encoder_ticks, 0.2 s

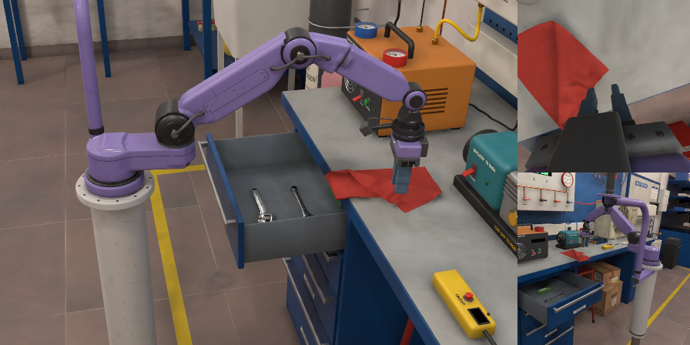R joints 8 0 52 67 0 60 6, 621 -88 305, 0 0 -100, -24 -97 0, 26. Camera 0 -1280 1136, 20 83 -53, 97 -23 1
2138,2051,2645,2815,2049,2732,2114,26

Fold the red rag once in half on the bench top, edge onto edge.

2138,2051,2645,2814,2048,2731,2113,26
